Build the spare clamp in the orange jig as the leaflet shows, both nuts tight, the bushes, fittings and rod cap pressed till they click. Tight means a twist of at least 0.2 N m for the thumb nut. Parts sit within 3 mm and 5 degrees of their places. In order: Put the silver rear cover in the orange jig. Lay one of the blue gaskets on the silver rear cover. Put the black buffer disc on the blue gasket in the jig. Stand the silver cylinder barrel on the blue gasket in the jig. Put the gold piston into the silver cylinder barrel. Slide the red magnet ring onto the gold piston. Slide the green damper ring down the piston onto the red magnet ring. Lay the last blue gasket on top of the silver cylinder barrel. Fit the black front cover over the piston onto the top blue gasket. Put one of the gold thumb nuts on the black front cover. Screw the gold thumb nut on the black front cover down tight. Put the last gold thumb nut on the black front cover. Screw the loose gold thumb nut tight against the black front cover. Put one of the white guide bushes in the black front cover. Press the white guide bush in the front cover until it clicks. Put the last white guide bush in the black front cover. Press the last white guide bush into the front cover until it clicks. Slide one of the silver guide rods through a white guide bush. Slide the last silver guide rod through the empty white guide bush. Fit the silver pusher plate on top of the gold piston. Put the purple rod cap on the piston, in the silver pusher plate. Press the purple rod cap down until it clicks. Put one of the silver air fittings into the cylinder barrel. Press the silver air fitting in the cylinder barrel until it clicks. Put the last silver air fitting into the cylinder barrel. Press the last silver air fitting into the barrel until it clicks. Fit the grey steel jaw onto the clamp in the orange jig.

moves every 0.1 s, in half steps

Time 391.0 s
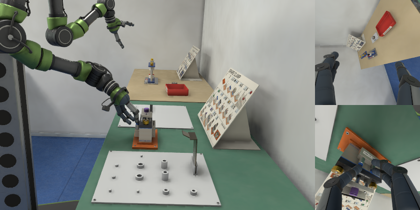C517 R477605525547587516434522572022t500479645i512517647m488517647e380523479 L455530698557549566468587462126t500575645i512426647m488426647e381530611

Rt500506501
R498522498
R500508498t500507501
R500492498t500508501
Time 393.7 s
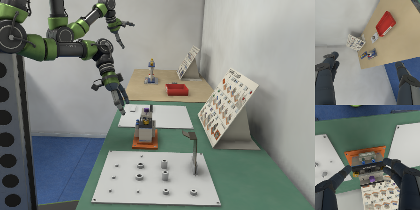C517 R467590524540591514505483598072t500454646i512544647m488544647e380523479 L456531698556550566468587462126t500575645i512426647m488426647e382530611

R489464486535588514500
R500468480536590510500
R515476473538588505500
R536484463540586499500
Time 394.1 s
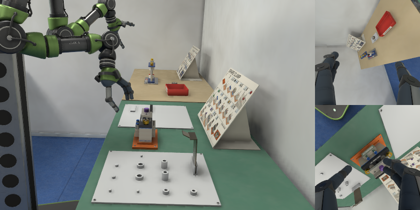C517 R468585521542590512551465579073t500454646i512544647m488544647e379524484 L456531698556550566468587462126t500575645i512426647m488426647e382530611

R555490455541586492500
R570496451543584490500
R578498447543584492500
R581498444544584498500
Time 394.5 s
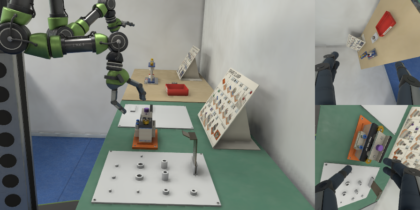C517 R479584513551585511577448537073t500454646i512544647m488544647e379525495 L456531698556550566468587462126t500575645i512426647m488426647e382530611

R583498444542586505500
R585498444541586511500
R585498444539586515500
R585498444539586515500
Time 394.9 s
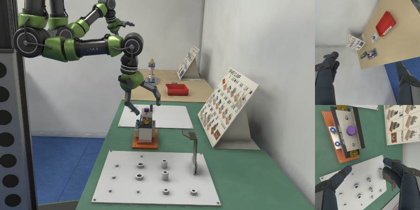C517 R493584504551586506586451484073t500454646i512544647m488544647e392529502 L456531698556550566468587462126t500575645i512426647m488426647e382530611

R583498444537586516500
R582496446535588516500
R582496446534588520500
R582496446531586525500
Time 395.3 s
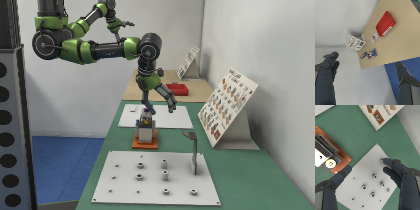C517 R507584495543590500569467436073t500454646i512544647m488544647e408530501 L456531698556550566468587462126t500575645i512426647m488426647e381530611

R580496447530584531500
R580496447525584536500
R577496445522584541500
R578496437518584541500
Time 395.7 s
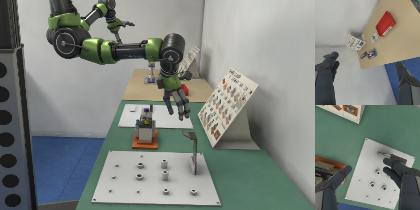C517 R520584487523597497536489407073t500454646i512544647m488544647e427528496 L456531698556550566468587462126t500575645i512426647m488426647e381530611

R573496424513582540500
R558496404508566533500
R538496387504548524500
R520506397
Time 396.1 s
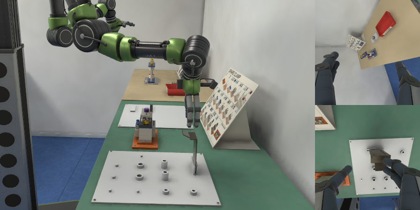C517 R528584474505600498505497400073t500454646i512544647m488544647e445521487 L456531698556550566468587462126t500575645i512426647m488426647e381530611

R508514421501514504500
R500514455
R498506480498502500500
R497502494
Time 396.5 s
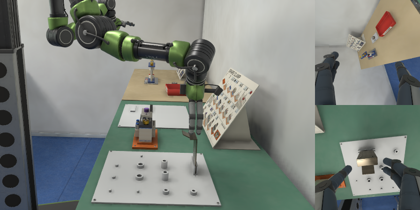C517 R530586463503600498499498400073t500454646i512544647m488544647e450518482 L456530698556550566468587462126t500575645i512426647m488426647e381530611

hold
hold
R498498500
hold
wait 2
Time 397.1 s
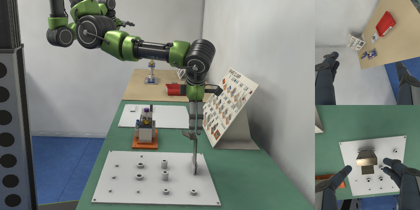C517 R530587463502600497499497400073t500454646i512544647m488544647e450518482 L456530698556550566468587462126t500575645i512426647m488426647e381530611

hold
R498496502
hold
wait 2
R496518501
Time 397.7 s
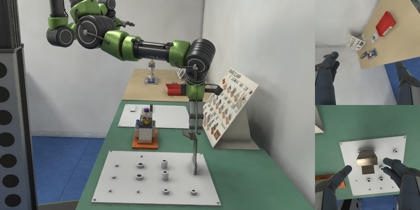C517 R530586463502600497499497400073t500454646i512544647m488544647e450518482 L456530698556550566468587462126t500575645i512426647m488426647e381530611

R496536503500498498500
R498546502
R498540502
R498526500
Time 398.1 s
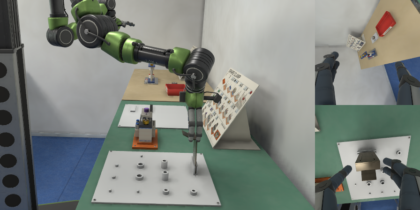C517 R530593464503600497500497400073t500454646i512544647m488544647e451517482 L456530698556550566468587462126t500575645i512426647m488426647e381530611

hold
hold
hold
hold
Rt500510500i500490500m500492500
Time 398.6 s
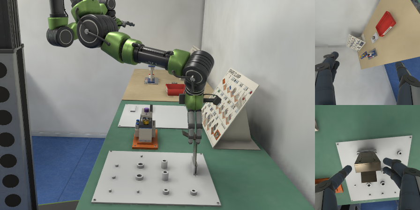C517 R529594464503600497500497400072t500454646i512544647m488544647e451517482 L456530698556550566468587462126t500575645i512426647m488426647e381530611

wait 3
Rt500504499i500494499
Rt500506499i500492499m500497499
Rt500507498i500490498m500496499
Rt500508499i500489498m500495499
Rt500509499i500488498m500494499
Rt500510499i500487498
hold
hold
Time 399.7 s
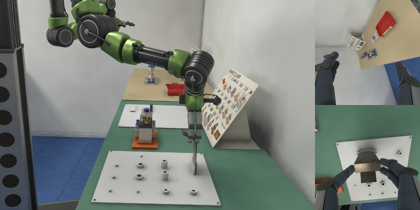C517 R529594464503600497499497400055t500463645i512536647m488536646e451517482 L456530698556550566468587462126t500575645i512426647m488426647e381530611

R498480500
R498460500
R498442500
R497434505
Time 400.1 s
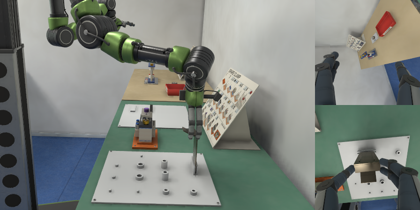C517 R530591464503600497499497400055t500463645i512535647m488536646e450518482 L456530698556550566468587462126t500575645i512426647m488426647e381530611

R485434527
R472440556
R455454589500500502500
R445464612
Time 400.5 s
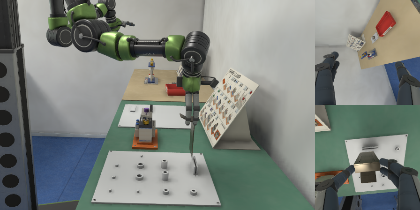C517 R526581471503600497500497400055t500463646i512535647m488536646e444521487 L456530698556550566468587462126t500575645i512426647m488426647e381530611

R437474625
R434478630502500502500
R433482632502500502500
R434484630
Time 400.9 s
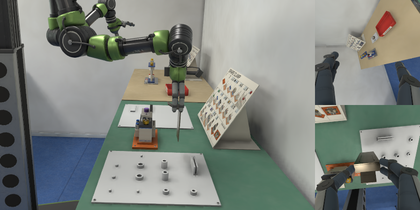C517 R517577491502600497499497400055t500463646i512535647m488536646e431527496 L456531698556550566468587462126t500575645i512426647m488426647e381530611

R434484630503500504500
R434484630
R434484630
R437486625500500502500
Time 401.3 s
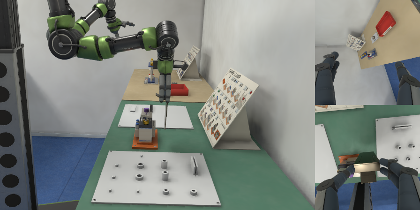C517 R506575512501600497499497400055t500463646i512535647m488536646e420529501 L456531698556550566468587462126t500575645i512426647m488426647e381530611

R448496603
R461504574
R477508543
hold
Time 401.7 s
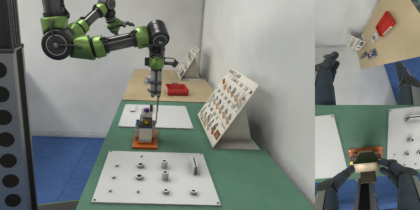C517 R499575527500600497499497400055t500463646i512535647m488536646e414530502 L456531698556550566468587462126t500575645i512426647m488426647e381530611

hold
hold
R496498499502500500500
hold
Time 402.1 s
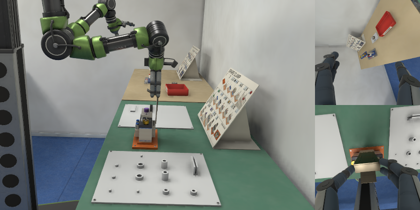C517 R499576528500600497500497400055t500463646i512535647m488536646e413530502 L456531698556550566468587462126t500575645i512426647m488426647e381530611

hold
hold
hold
hold
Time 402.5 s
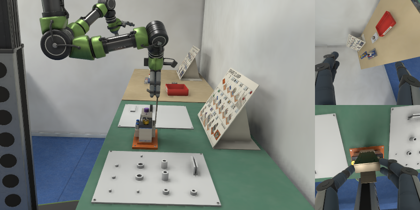C517 R499576528500600498499498400055t500463646i512535647m488536646e413530502 L456531698556550566468587462126t500575645i512426647m488426647e381530611

hold
hold
R500498498
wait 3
R496498499
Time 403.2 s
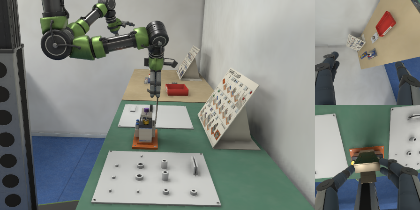C517 R499576527500600498499498400055t500463646i512535647m488536646e413530502 L456531698556550566468587462126t500575645i512426647m488426647e381530611

R493500497
R491502498
R491502498
R493502497502502500500
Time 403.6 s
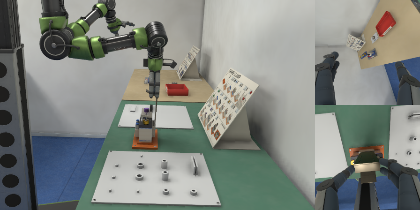C517 R498576527500600498499498400055t500463646i512535647m488536646e412530502 L456531698556550566468587462126t500575645i512426647m488426647e381530611

R493502497
hold
hold
hold
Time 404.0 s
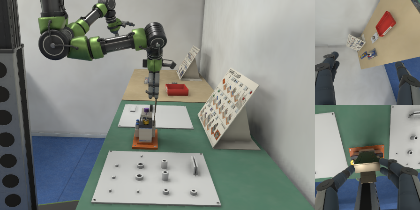C517 R498577527500600499499499400055t500463646i512535647m488536646e412530502 L456531698556550566468587462126t500575645i512426647m488426647e381530611

hold
R498498500
R498504500
R498508500
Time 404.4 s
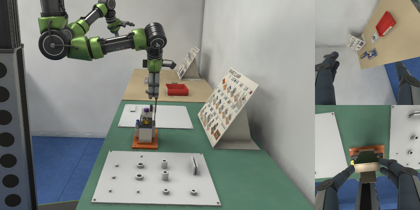C517 R498577527500600499499499400055t500463646i512535647m488536646e412530502 L456531698556550566468587462126t500575645i512426647m488426647e381530611

R498508498
hold
R498504498
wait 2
R498496498
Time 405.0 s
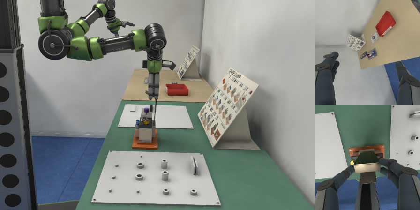C517 R498578527501600499499499400055t500463645i512535646m488536646e412530502 L456531698556550566468587462126t500575645i512426647m488426647e381530611

R498488498
hold
R498490498
hold
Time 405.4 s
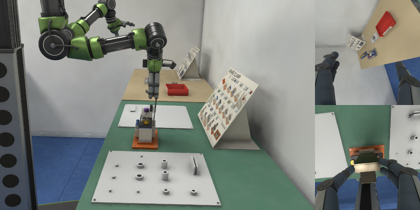C517 R498577527500600499499499400055t500463646i512535647m488536646e412530502 L456531698556550566468587462126t500575645i512426647m488426647e381530611

hold
hold
hold
hold
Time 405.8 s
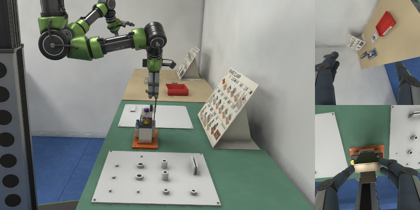C517 R497576527500600499499499400055t500463646i512535647m488536646e411530502 L456531698556550566468587462126t500575645i512426647m488426647e381530611

hold
hold
hold
R498498500
hold
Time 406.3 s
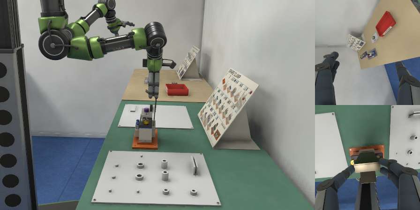C517 R498576527500600499499499400055t500463646i512535647m488536646e412530502 L456531698556550566468587462126t500575645i512426647m488426647e381530611

hold
R500498500
hold
hold
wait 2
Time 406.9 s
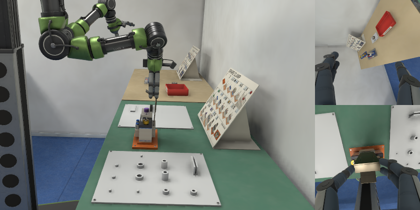C517 R498577527500600499499499400055t500463646i512535647m488536646e412530502 L456531698556550566468587462126t500575645i512426647m488426647e381530611

R498498498
R498500498
R498506498
R498510498
R498510498
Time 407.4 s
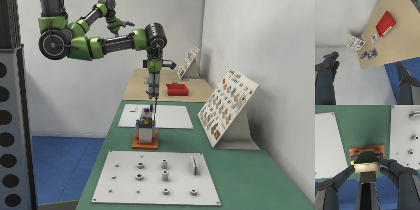C517 R498578527500600499499499400055t500463646i512535647m488536646e412530502 L456531698556550566468587462126t500575645i512426647m488426647e381530611

hold
hold
hold
hold
R494506501
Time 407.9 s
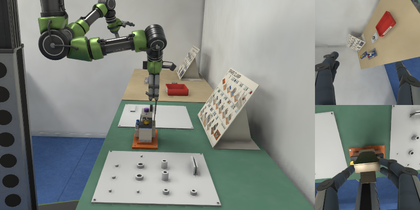C517 R498579527500600499499499400055t500463646i512535647m488536646e411530502 L456531698556550566468587462126t500575645i512426647m488426647e381530611

R492516499
R490526500
R492530499
R494532499
